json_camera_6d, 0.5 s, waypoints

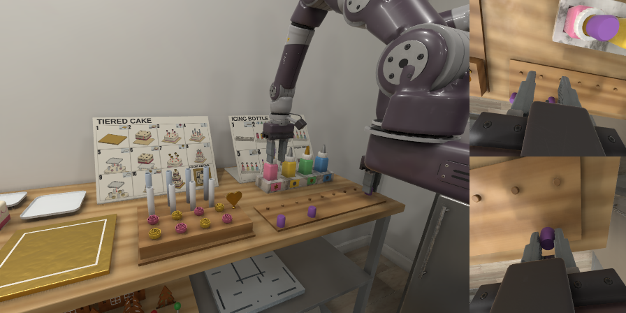R 491 117 797, -4 96 29, 91 -9 41, 22. L 142 7 759, -3 96 29, 91 -9 41, 36. Base. Camera 376, 3 -96 -29
{"right": {"position": [0.491, 0.117, 0.797], "rotation": [-0.417, -0.282, 0.864, 0.908, -0.089, 0.409], "gripper": 0.022}, "left": {"position": [0.142, 0.007, 0.759], "rotation": [-0.421, -0.278, 0.863, 0.906, -0.093, 0.412], "gripper": 0.036}, "base": [0.000, 0.000, 0.000]}

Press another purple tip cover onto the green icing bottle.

{"right": {"position": [0.369, -0.022, 0.873], "rotation": [-0.417, -0.279, 0.865, 0.908, -0.089, 0.409], "gripper": 0.000}, "left": {"position": [0.135, 0.092, 0.649], "rotation": [-0.421, -0.276, 0.864, 0.906, -0.093, 0.412], "gripper": 0.036}, "base": [0.000, 0.000, 0.000]}
